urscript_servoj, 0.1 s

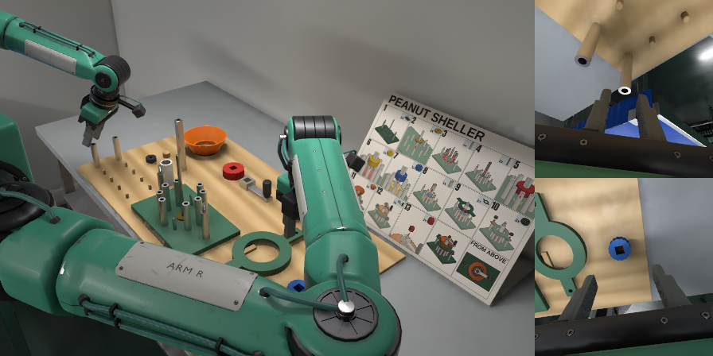R joints 89 73 -85 118 -88 93 -125, 483 -381 150, 0 0 -100, -17 -98 0, 70. L joints 105 50 -117 113 92 -98 -3, 489 326 98, -19 40 -90, -90 -44 0, 32. Torso joints 626. Camera -71 -777 723, 63 55 -54, 66 -75 1
servoj([1.5582, 1.2792, -1.4906, 2.0619, -1.5404, 1.6307, -2.1826]) # right
rq_move(93) # right
servoj([1.8366, 0.8644, -2.0423, 1.9749, 1.5997, -1.7114, -0.0487]) # left
rq_move(180) # left
set_torso([0.626])

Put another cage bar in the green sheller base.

servoj([1.5590, 1.2789, -1.4899, 2.0613, -1.5395, 1.6320, -2.1828]) # right
servoj([1.8239, 0.8606, -2.0444, 1.9694, 1.5899, -1.7016, -0.0467]) # left
